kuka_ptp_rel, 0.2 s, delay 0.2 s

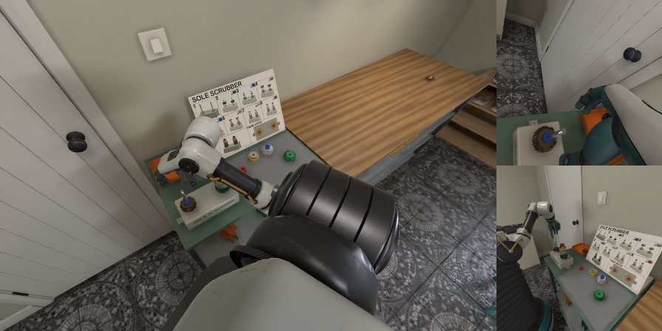R joints 0 25 132 37 -90 -6, 397 -243 213, 0 0 -100, 88 47 0, 71, tips 15 4 125, 24 89 126, 6 90 125, -10 40 66, -22 39 59. Torso joints 455. Base. Head -57 52. Camera 31 -66 750, 33 -51 -79, -84 -54 0

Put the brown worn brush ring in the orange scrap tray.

PTP_REL {A1 -2.25, A2 -3.47, A3 -5.72, A4 -2.65, A5 5.59, A6 -5.65}
